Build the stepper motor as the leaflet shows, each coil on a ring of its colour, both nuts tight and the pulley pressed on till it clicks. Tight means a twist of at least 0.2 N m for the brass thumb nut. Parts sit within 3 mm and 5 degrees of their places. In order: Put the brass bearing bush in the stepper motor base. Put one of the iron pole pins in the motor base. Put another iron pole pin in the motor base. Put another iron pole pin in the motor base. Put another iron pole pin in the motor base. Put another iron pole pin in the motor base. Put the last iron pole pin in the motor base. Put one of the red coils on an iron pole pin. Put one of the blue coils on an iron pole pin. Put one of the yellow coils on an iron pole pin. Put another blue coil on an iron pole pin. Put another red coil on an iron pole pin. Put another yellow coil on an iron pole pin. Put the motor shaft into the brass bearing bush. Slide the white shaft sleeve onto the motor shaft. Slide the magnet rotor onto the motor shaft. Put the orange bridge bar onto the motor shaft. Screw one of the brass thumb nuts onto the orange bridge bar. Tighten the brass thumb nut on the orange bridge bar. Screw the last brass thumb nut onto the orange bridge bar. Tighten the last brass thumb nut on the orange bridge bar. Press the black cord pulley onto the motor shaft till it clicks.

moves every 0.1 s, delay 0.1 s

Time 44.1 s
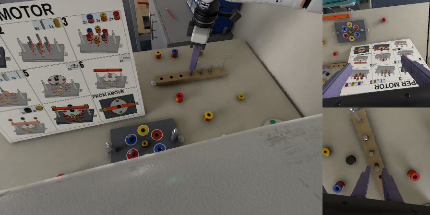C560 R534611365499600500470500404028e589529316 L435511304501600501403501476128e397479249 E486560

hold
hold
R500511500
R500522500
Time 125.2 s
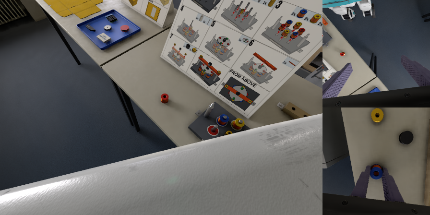C560 R672626328499600501412499453029e634535268 L435510304501600501403501476128e398479249 E486560

R494492497
R486484495
R472481490
R461481485
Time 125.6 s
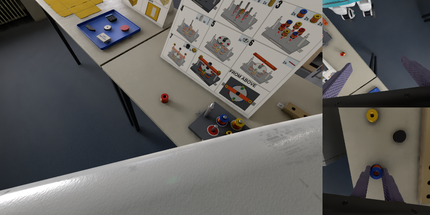C560 R668622326500600501412500453029e635534263 L435510304501600501403501476128e397479249 E486560

R457480483e505500464 Le499500500
R456480482e503502468
R454481483e501501474
R454481484e500500479
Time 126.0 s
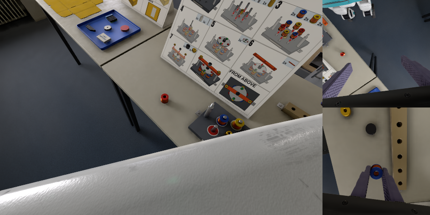C560 R649613319500600501412501453029e638534247 L435510304501600501403501476128e397479250 E486560

R454481486e500499484
R454481487e499500490
R453481490e500501496
R452481493e500501503
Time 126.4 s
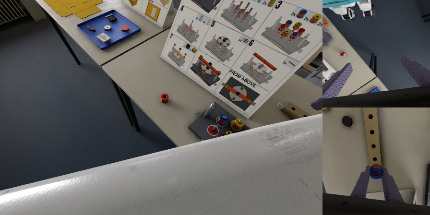C560 R629605313500600501412501453029e638534239 L435510304501600501403501476128e397479250 E486560

R451481497
R451481500499500501500
R451482501
R450483501
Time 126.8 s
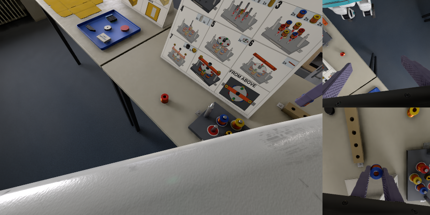C560 R608596312500600501412501453029e638534242 L435510304501600501403501476128e397479249 E486560

R451485502
R455489502
R467500501
R480508501
